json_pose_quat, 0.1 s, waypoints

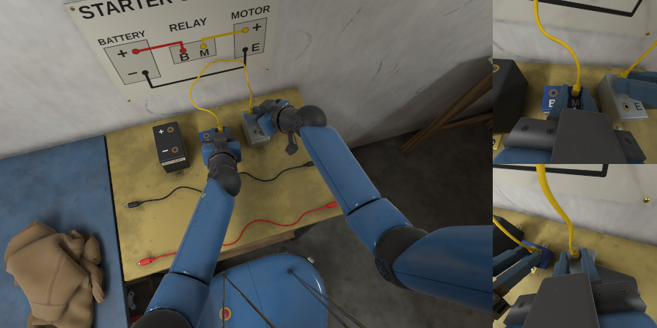R 583 -116 82, 65 33 -68, 45 -89 0, 26. L 563 -12 66, 83 -16 -53, -19 -98 0, 27. Base. Camera 174 52 767, 36 -14 -92, -31 -95 2
{"right": {"position": [0.583, -0.116, 0.082], "rotation": [0.094, -0.892, -0.213, -0.388], "gripper": 0.026}, "left": {"position": [0.563, -0.012, 0.066], "rotation": [0.046, 0.871, -0.086, 0.482], "gripper": 0.027}, "base": [0.000, 0.000, 0.000]}

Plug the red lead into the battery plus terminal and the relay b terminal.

{"right": {"position": [0.575, -0.120, 0.087], "rotation": [0.094, -0.893, -0.214, -0.385]}, "left": {"position": [0.553, -0.010, 0.071], "rotation": [0.045, 0.871, -0.082, 0.482]}}
